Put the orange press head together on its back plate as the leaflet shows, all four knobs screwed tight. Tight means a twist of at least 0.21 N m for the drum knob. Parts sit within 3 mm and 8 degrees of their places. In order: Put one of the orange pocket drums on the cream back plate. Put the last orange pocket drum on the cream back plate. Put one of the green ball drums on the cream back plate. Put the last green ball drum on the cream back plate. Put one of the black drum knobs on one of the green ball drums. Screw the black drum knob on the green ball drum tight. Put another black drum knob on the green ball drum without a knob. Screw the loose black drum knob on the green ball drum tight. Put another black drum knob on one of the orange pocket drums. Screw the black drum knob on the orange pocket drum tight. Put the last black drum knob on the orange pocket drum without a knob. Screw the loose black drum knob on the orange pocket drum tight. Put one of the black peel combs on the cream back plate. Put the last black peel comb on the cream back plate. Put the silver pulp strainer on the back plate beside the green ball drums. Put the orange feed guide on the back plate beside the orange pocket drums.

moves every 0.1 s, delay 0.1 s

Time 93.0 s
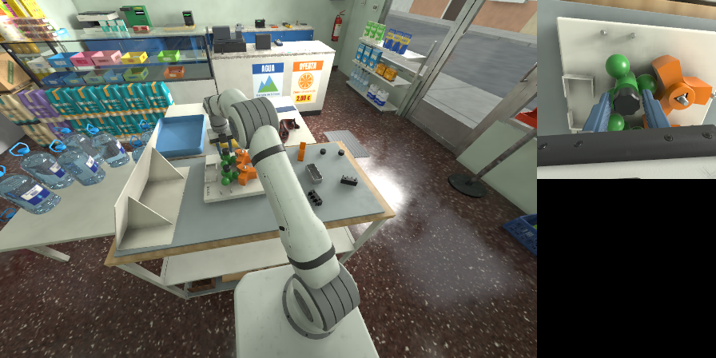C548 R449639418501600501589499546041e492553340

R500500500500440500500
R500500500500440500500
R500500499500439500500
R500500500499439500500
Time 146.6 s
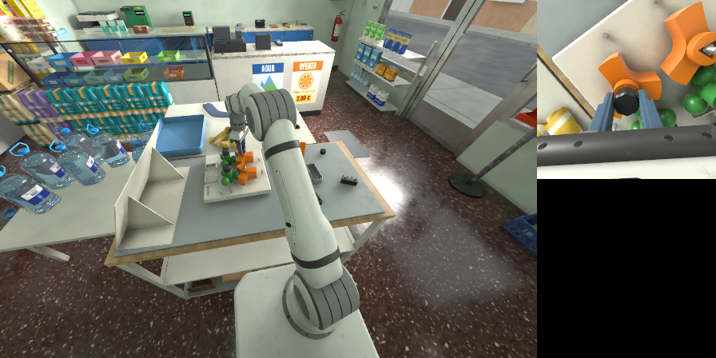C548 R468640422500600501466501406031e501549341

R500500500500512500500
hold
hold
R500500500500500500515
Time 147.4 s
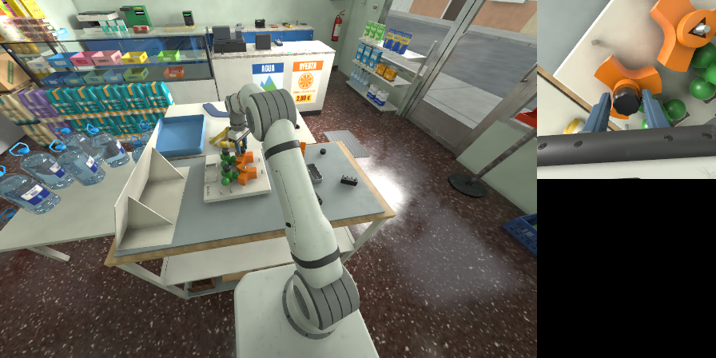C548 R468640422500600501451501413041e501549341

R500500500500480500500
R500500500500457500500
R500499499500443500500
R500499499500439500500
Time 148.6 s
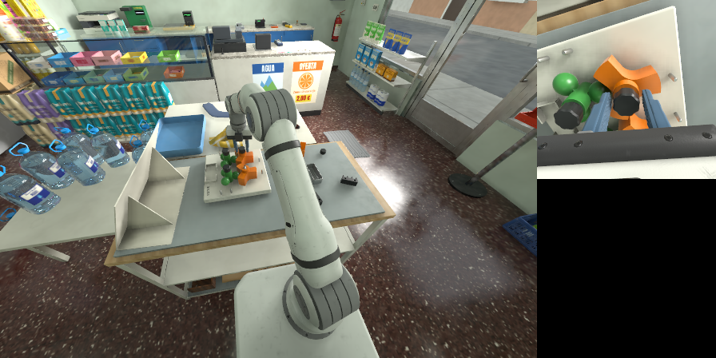C548 R468640422501600500599499512041e501549341

R500500500500440500500
R500499500500441500500
R500500500500458500500
R500500500500480500477
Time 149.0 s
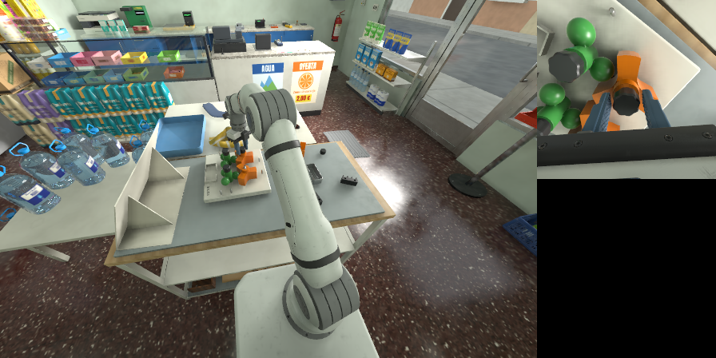C548 R468640422500600501557499582041e501549341

R500500500500494500500
hold
hold
hold
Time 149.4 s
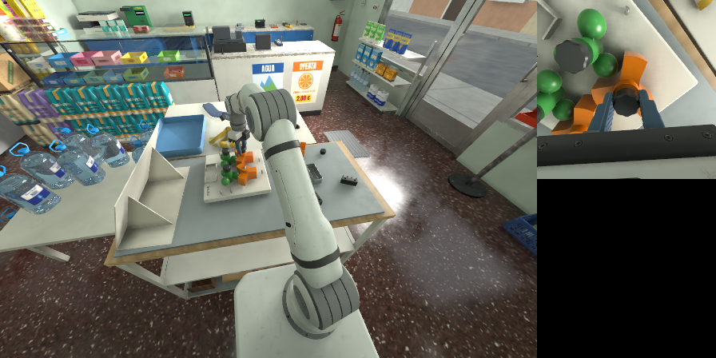C548 R468640422500600501548499587031e501549341

hold
R500499500500502500500
R500499500500520500500
R500499500500543500500
R500499500500557500500
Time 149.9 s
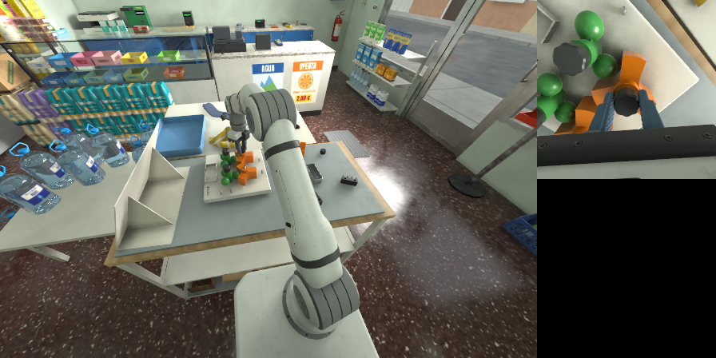C548 R468640422500600501558499581031e501549341

R500500500500561500500
R500500500500561500500
R500500500500561500500
R500500500500561500500
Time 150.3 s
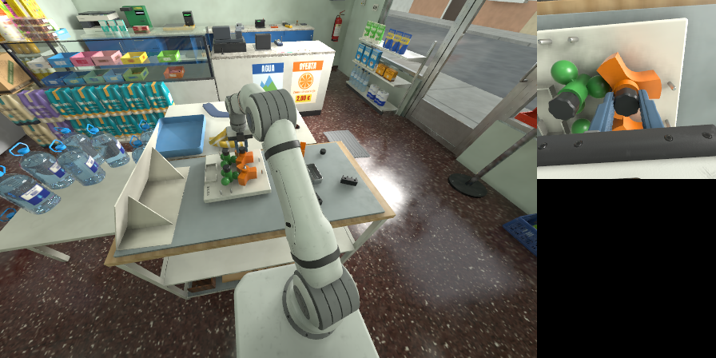C548 R468640422500600500600500509031e501550341

R500500500500561499500
R500500500500561499500
R500500500500561499500
R500500500500561500500
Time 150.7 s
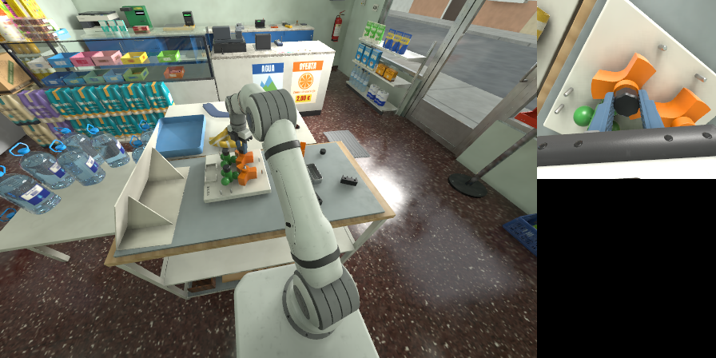C548 R468640422500600500570500428031e501550341

R500500500500561500500
R500500500500561500500
R500500500500559499500
R500500500500542499500
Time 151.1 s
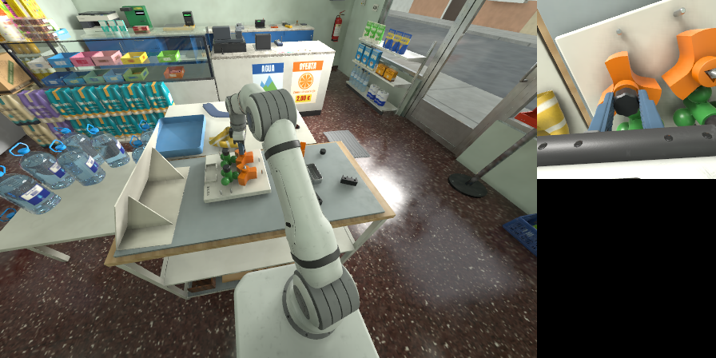C548 R468640422500600500488500401031e501549341

R500500500500520500500
hold
hold
R500499500500501500515
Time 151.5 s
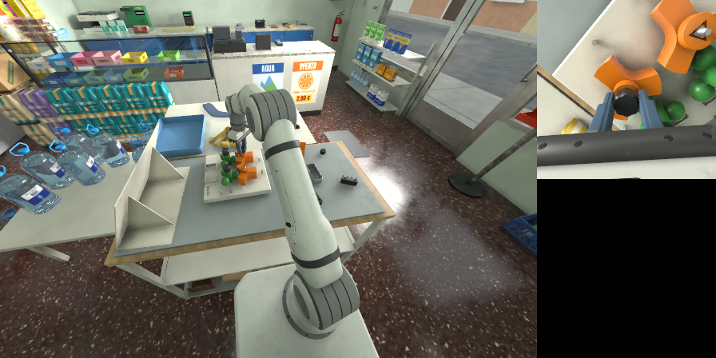C548 R468640422500600500453500412031e501550341

R500499500500501500510
hold
R500500500
hold
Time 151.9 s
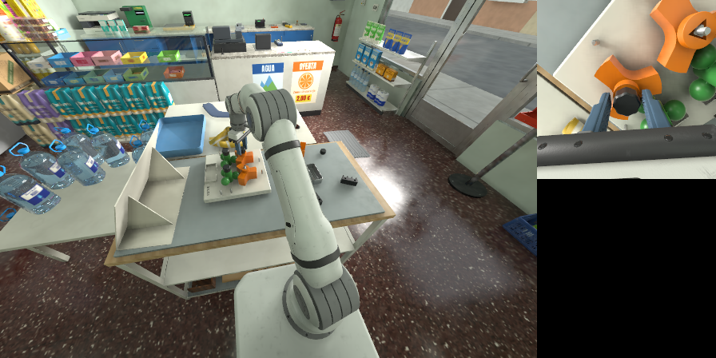C548 R468640422500600500452500412041e501549341

hold
hold
R502485500500499500500
R507471502500496500510
R526471507500487500500
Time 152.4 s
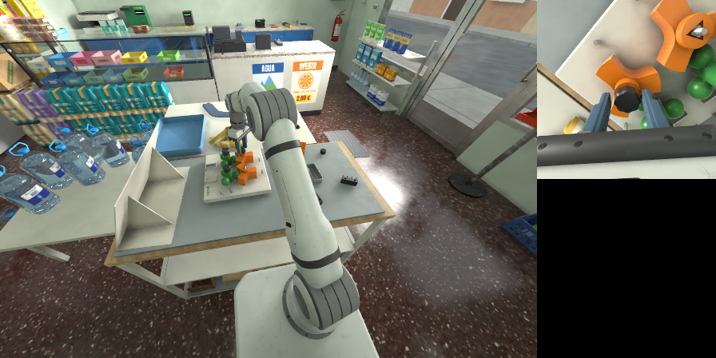C548 R469636422500600500453500412041e502549341

R547482512500476500500
R558490515500468500500
R559494514500464500500
R555497513500462500500
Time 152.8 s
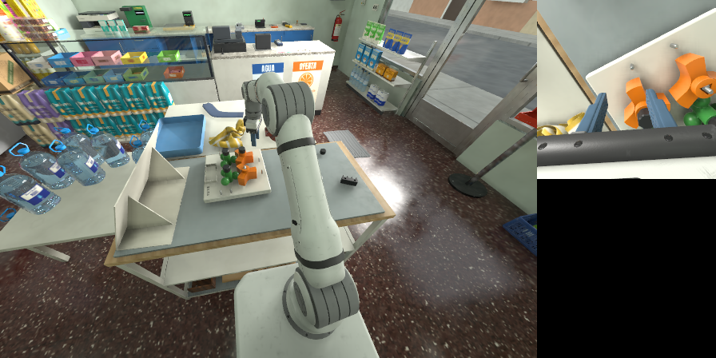C548 R488629427500600501488501401051e510545340

R552499513500461500500
R550500512500460500500
R548501512500460500500
R546502512500461500500
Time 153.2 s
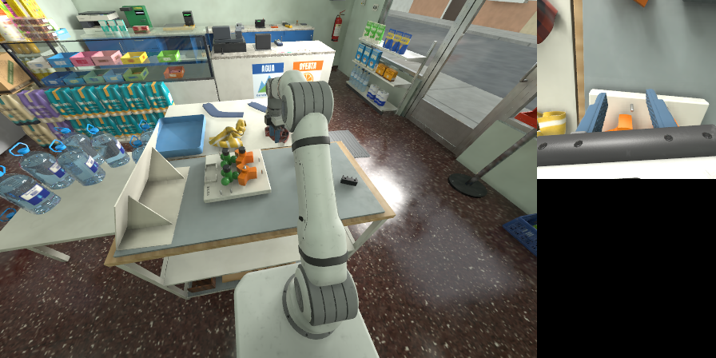C548 R510629433500600500544500410051e520546343

R545503511500461499500
R545504511500460499500
R545504511500460500500
R545506511500461500500
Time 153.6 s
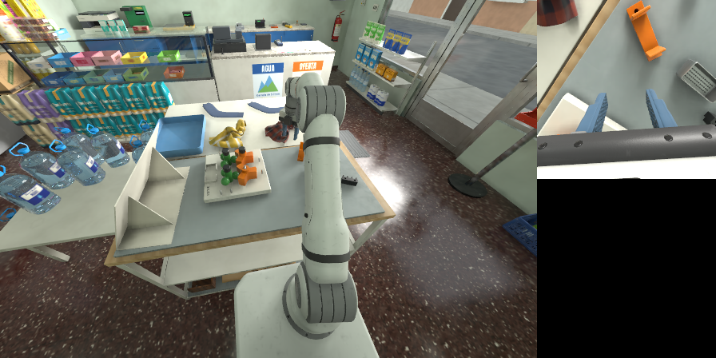C548 R530630437500600500586500449051e529549346

R545507511500461500500
R546508511500461500500
R548510512500460500500
R550514513501460500500
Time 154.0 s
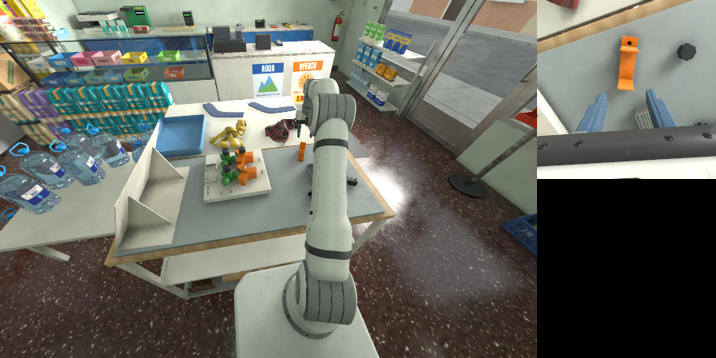C548 R549633442500600500600500504051e538555351

R551517513501461500500
R551524513500463499500
R548530512500466499500
R535534509500473500500
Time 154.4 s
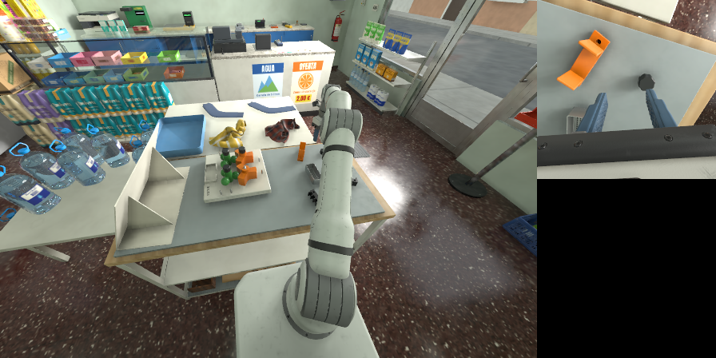C548 R571642447500600500583500556051e549567357

R520531505501482500500
R508519502501491500500
hold
hold
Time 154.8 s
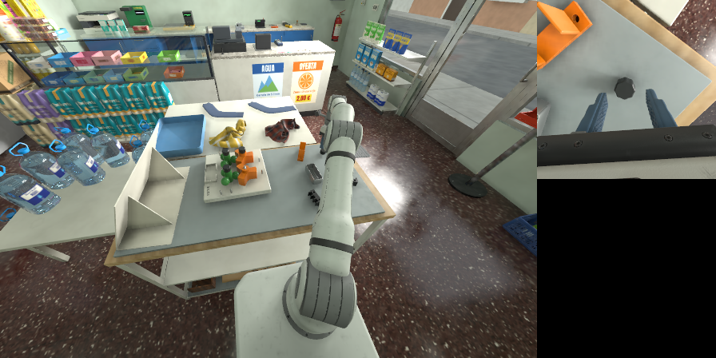C548 R579653449500600500568500573051e555578360

R499499500500500499500
hold
hold
R500513498500507500500
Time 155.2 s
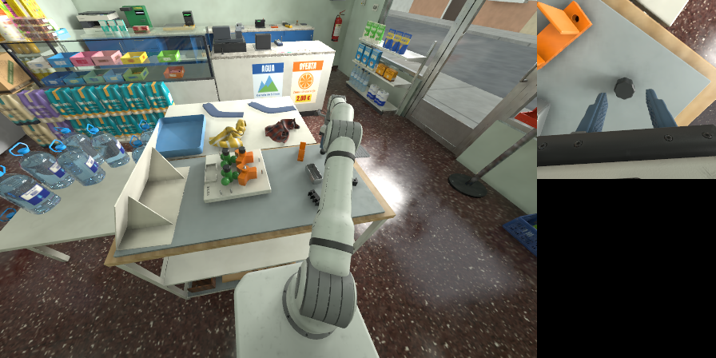C548 R579652449501600500568499573051e555578360

R500526496500513500500
R500531497500510500500
R500526499
R500515500
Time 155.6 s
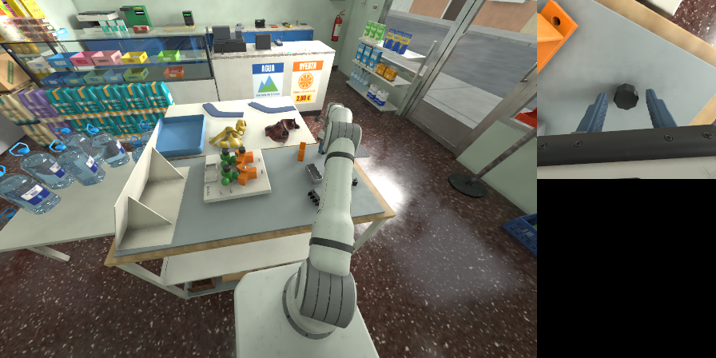C548 R578662448501600500576499564051e555580361

R500505500
hold
hold
R500499500500500500466
hold
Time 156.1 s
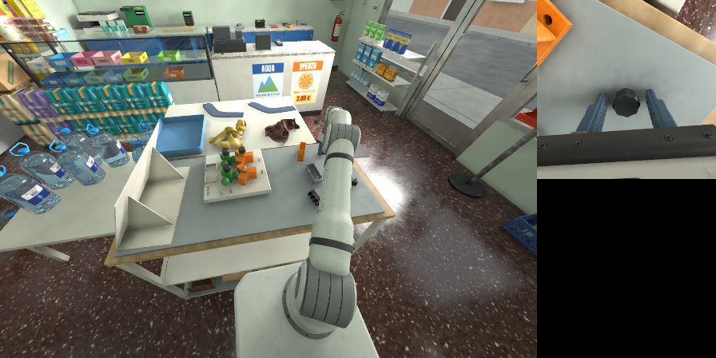C548 R578665448501600500576499565051e555581362

hold
hold
R500500500
hold
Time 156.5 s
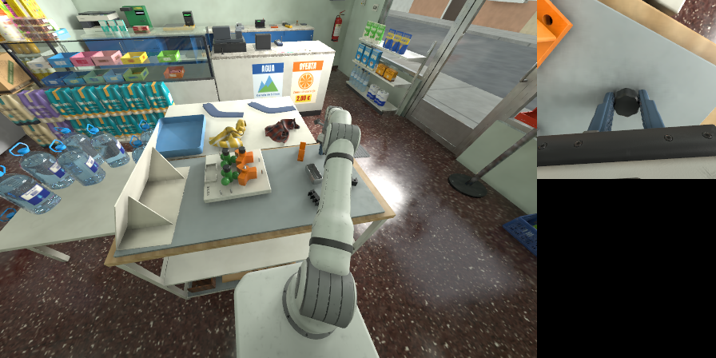C548 R578665448501600500576499565031e555581362

R500497500500499500500
R498482499500496500500
R493464496500491500500
R481454490500484500500
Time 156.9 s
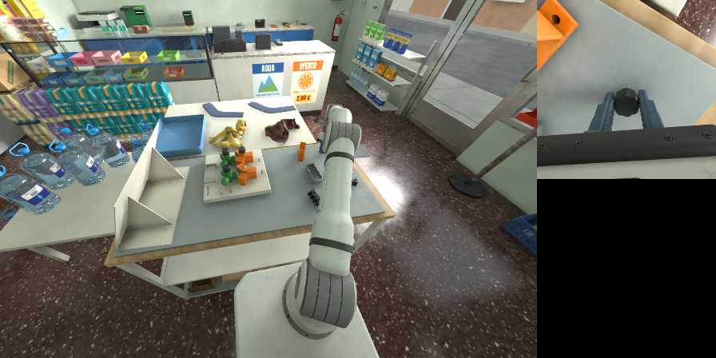C548 R578660448501600500574499568031e555580361

R469454483500477500500
R459460478500471500500
R453467474499467500500
R450475473499465500500
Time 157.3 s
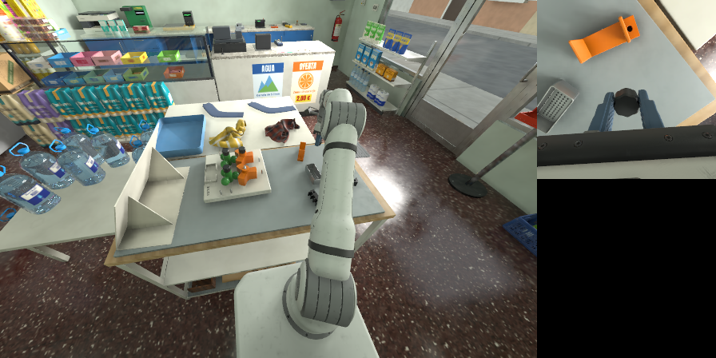C548 R564642441501600501545498589031e548561354

R448480473499463500500
R448484472500461501500
R449486472500461501500
R450489473499461500500
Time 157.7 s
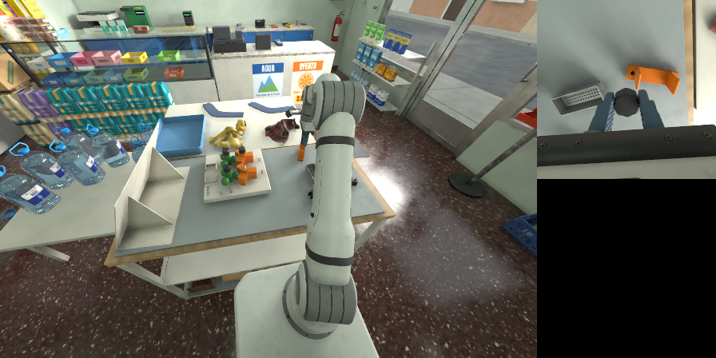C548 R542634429501600501491499600031e537545343

R449491474499461500500
R449493473499461500500
R449493472500461500500
R447495472500461501500
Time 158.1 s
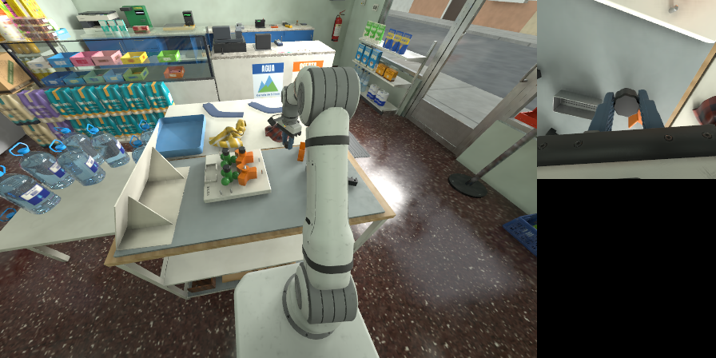C548 R520631418501600501438500579031e527536334

R446497471499461501500
R445499471499463500500
R445500471500465500500
R445503471500469500500
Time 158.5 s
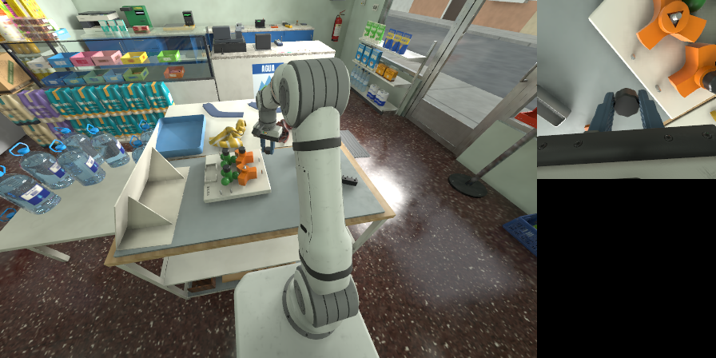C548 R497630406501600501406501534031e518531325

R448505472500473501500
R456510477499479501500
R468512483499486500500
R483509491500493500500
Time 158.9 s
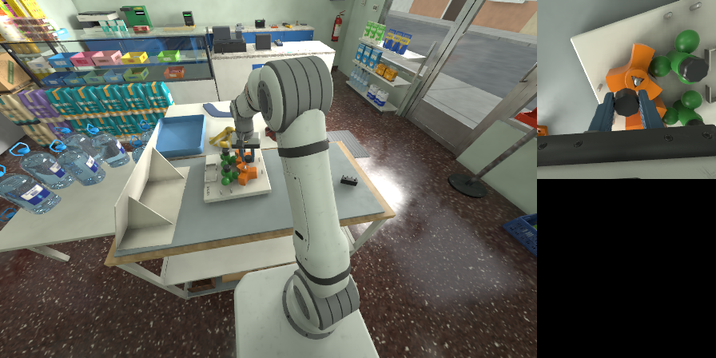C548 R477633396501600501400501498031e510530320

hold
hold
hold
hold
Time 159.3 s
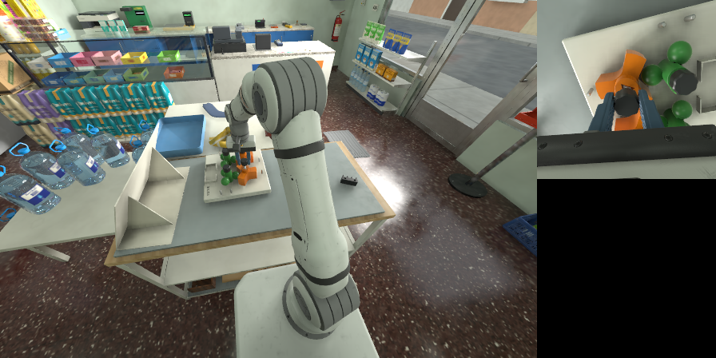C548 R474634394501600501400501494031e507530320

hold
R500501500
R500503500
R500505500
R500506500500500501500
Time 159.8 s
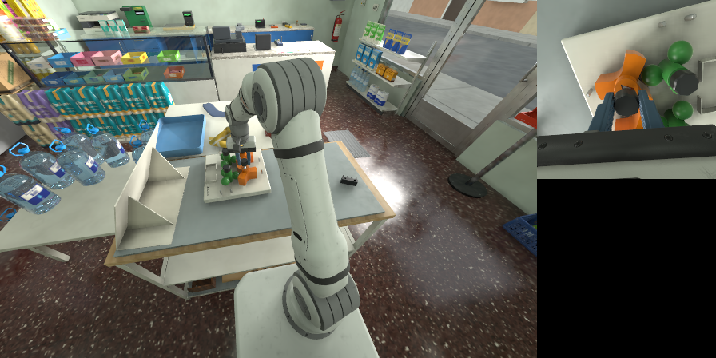C548 R474635394501600501400501494031e507530320

R500506500
R500505500
R500505500
R500507501
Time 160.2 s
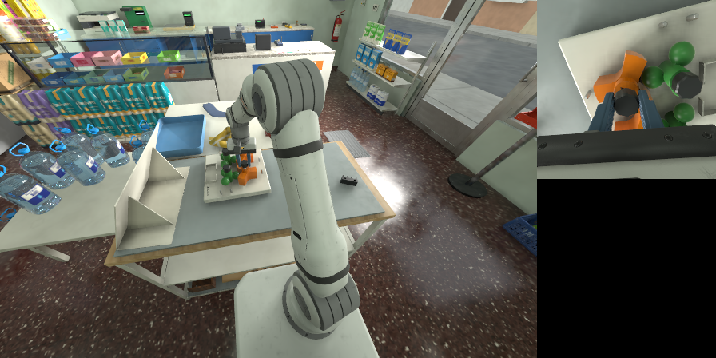C548 R474638394500600501400500494031e507531321

R500505501
hold
hold
R500500501500524500500
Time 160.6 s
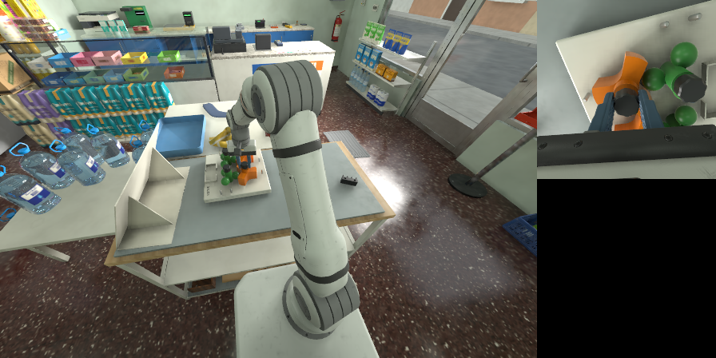C548 R474639394500600501400500494031e507531322

R500500501500549500500
R500500501500560500500
R500500501500561500500
R500500501500562500500
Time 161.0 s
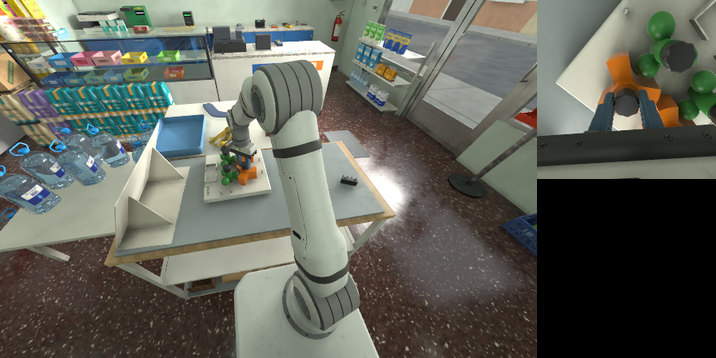C548 R474639394500600501418499557031e507531322

R500500501500562500500
R501500501500562500500
R501500501500561500500
R501500501500561500500
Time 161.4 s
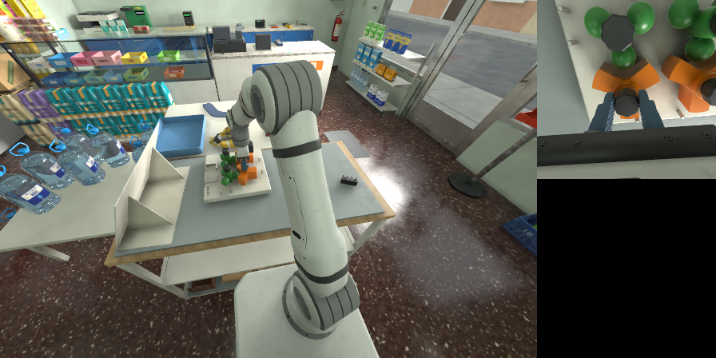C548 R474639394500600501494499600031e507532322

R501500500500561500500
R501500500500561500500
R501500500500561500500
R501500500500561500500
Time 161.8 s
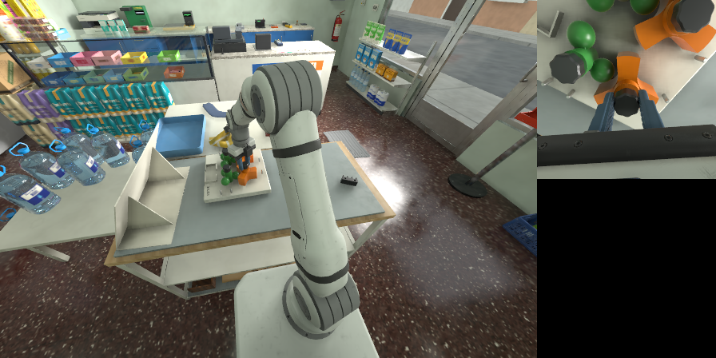C548 R474639394500600501573499568031e507532322

R501500499500561500500
R500500499500561500500
R500500499500561500500
R500500499500561500500
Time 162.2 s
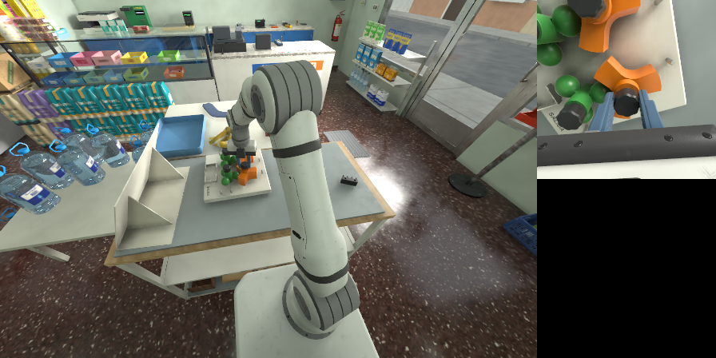C548 R474640395500600501599500485031e507532322

R500500499500561500500
R500500499500561500500
R499500499501561500500
R499500499501561500500
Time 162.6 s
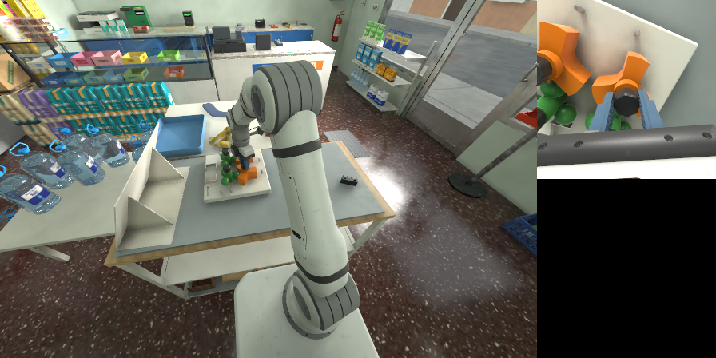C548 R474640394500600501551501414031e507532322

R499500499500561500500
R499500499500561500500
R499500500501559500500
R499500500501554500500
